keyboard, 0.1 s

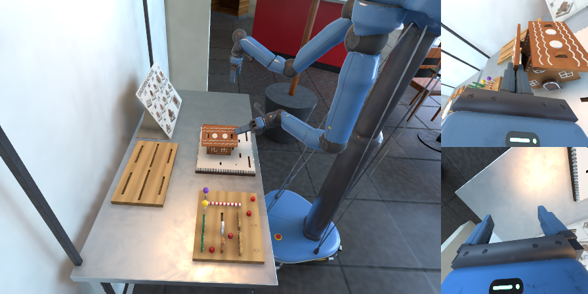R 129 633 1387, 0 100 0, -33 0 -94, 94. L 126 708 951, -93 24 -28, 1 77 64, 8. Base. Camera 872, 4 65 76, 100 -7 0

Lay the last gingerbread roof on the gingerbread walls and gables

L> d1 f1 x7
